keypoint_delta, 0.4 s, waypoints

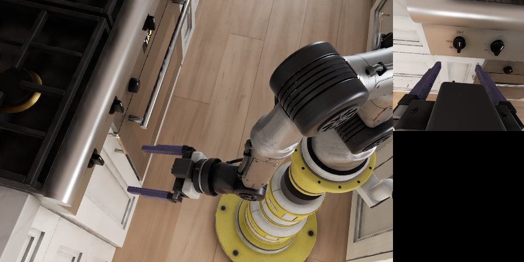R -113 731 233, -87 43 23, 26 1 97, 80. Camera 1614, 0 92 40, 100 0 0

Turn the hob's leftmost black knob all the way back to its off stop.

R505484500514524496514524496
